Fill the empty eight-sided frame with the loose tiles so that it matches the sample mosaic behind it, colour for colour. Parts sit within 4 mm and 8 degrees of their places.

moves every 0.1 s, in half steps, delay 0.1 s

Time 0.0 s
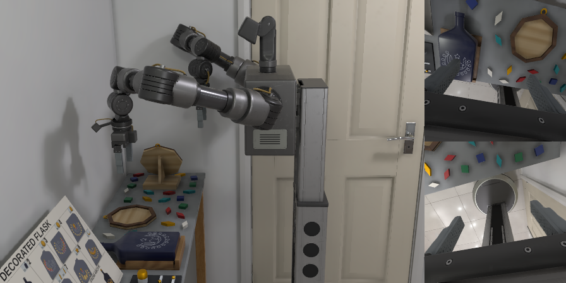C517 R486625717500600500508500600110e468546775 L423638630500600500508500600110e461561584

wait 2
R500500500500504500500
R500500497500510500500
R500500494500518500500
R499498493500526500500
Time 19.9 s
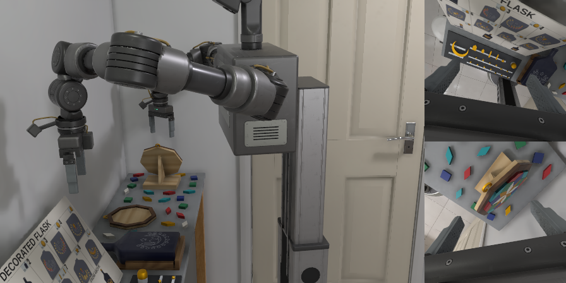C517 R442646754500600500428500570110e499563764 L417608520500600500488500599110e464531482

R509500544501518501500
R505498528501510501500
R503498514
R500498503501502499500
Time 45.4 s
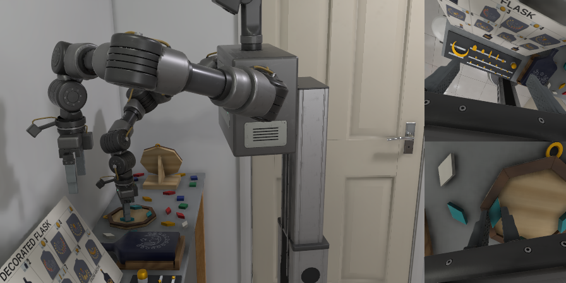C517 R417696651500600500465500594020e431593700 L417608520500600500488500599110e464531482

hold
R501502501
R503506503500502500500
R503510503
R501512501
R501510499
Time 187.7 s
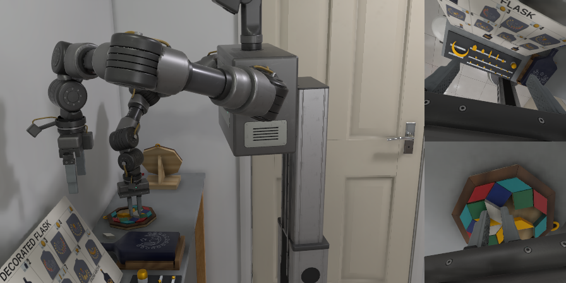C517 R422698662500600500407500464020e433589708 L417608520500600500488500599110e464531482

hold
R501502501
R501504501
R501504499
R501504499
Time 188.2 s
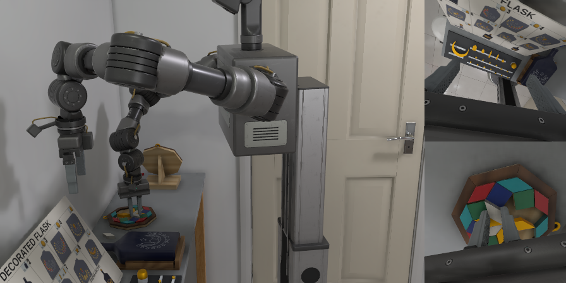C517 R422699662500600500407500464020e433589707 L417608520500600500488500599110e464531482

hold
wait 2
R500500500500500500515
R500500500500500500507
hold
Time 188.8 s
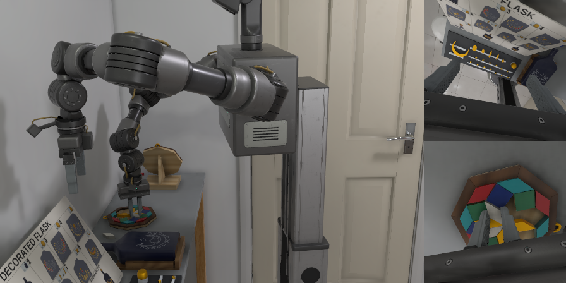C517 R422699662500600500407500464022e433589707 L417608520500600500488500599110e464531482

hold
hold
hold
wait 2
R500490500500500500514
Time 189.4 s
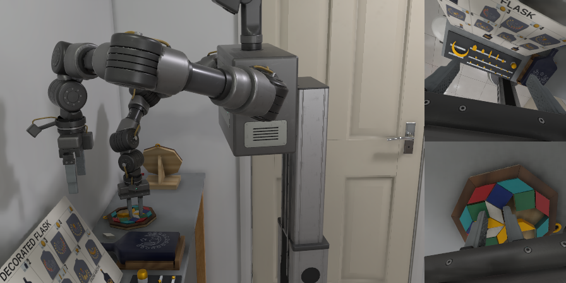C517 R422699662500600500407500464027e433589707 L417608520500600500488500599110e464531482

R500478500e494480503
R500460500
R501450504500504500500
R497450517500516500500
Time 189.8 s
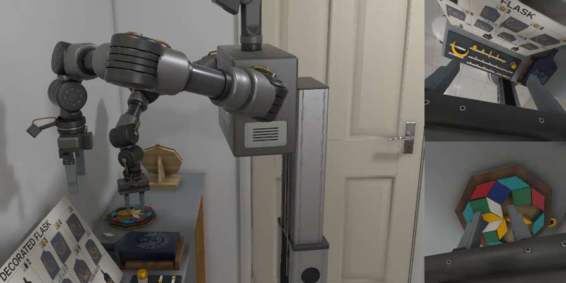C517 R422692662500600500406500465041e432584709 L417609520500600500488500599110e464531482

R491462531500526500500
R488474539500534500500
R485480542500536500500
R484486544500536500500
